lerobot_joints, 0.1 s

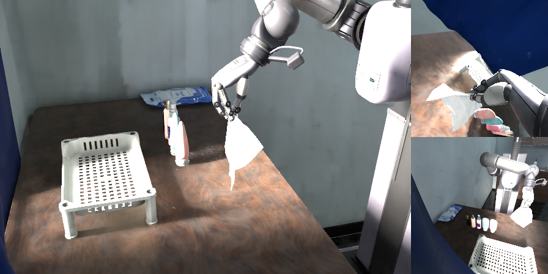R joints 117 10 75 95 -101 -74 88, 502 113 977, 0 0 -100, 100 0 0, 0, tips 13 33 105, 21 39 105, 3 40 107, -10 38 102. Torso joints 701. Camera 738 835 1325, -22 -86 -46, -97 25 0
{"j1.pos": 117.4, "j2.pos": 9.7, "j3.pos": 75.0, "j4.pos": 94.5, "j5.pos": -101.1, "j6.pos": -74.3, "j7.pos": 87.6, "grip.pos": 0, "thumb_x.pos": 12.6, "thumb_y.pos": 33.4, "thumb_z.pos": 105.1, "index_x.pos": 20.8, "index_y.pos": 39.0, "index_z.pos": 104.5, "middle_x.pos": 3.4, "middle_y.pos": 40.5, "middle_z.pos": 106.7, "ring_x.pos": -10.3, "ring_y.pos": 38.4, "ring_z.pos": 102.1, "t1.pos": 700.9}

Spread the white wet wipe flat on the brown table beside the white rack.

{"j1.pos": 117.1, "j2.pos": 8.3, "j3.pos": 75.6, "j4.pos": 89.0, "j5.pos": -99.9, "j6.pos": -74.3, "j7.pos": 83.7, "grip.pos": 0, "thumb_x.pos": 14.2, "thumb_y.pos": 53.3, "thumb_z.pos": 96.8, "index_x.pos": 16.1, "index_y.pos": 29.6, "index_z.pos": 100.3, "middle_x.pos": 4.1, "middle_y.pos": 33.0, "middle_z.pos": 102.8, "ring_x.pos": -10.3, "ring_y.pos": 38.3, "ring_z.pos": 102.1, "t1.pos": 700.6}
